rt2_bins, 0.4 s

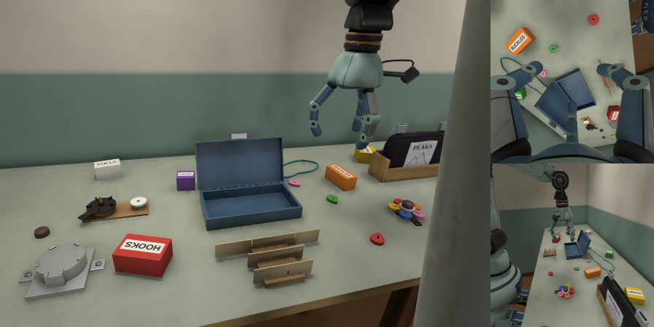R 343 -53 200, 0 -1 -100, -48 88 -1, 90, tips 0 -58 147, 44 25 147, -44 25 147. Base. Camera -95 313 386, 84 -31 -44, -33 -94 4

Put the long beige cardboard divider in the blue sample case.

0 109 172 113 128 128 182 151 128 137 128 118 122 128 138 122 128 128 128 128
